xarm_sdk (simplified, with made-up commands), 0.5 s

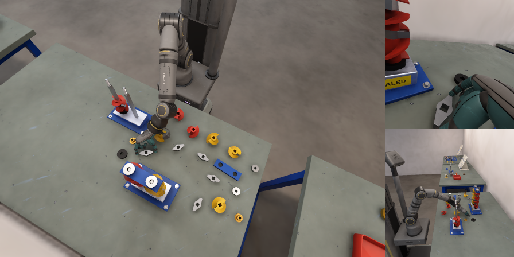R 573 101 772, 42 28 -86, 57 -82 0, 46, tips 13 -1 105, 13 79 106, 5 37 62. Base. Camera 707 327 1502, -41 -12 -90, -44 90 8
arm.set_servo_cartesian([573.1, 101.3, 772.0, 179.8, -30.2, 34.6])
arm.set_gripper_position(486)
arm.move_thumb(12.5, -0.8, 104.7)
arm.move_index(12.6, 78.7, 105.7)
arm.move_middle(5.1, 37.0, 62.0)
base.move(0.0, 0.0, 0.0)

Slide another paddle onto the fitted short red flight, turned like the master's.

arm.set_servo_cartesian([573.0, 100.8, 771.8, 179.8, -30.2, 34.6])
arm.set_gripper_position(211)
arm.move_thumb(13.1, 18.1, 103.6)
arm.move_index(13.8, 60.1, 104.6)
arm.move_middle(5.1, 37.0, 59.0)
base.move(0.0, -0.1, 0.0)
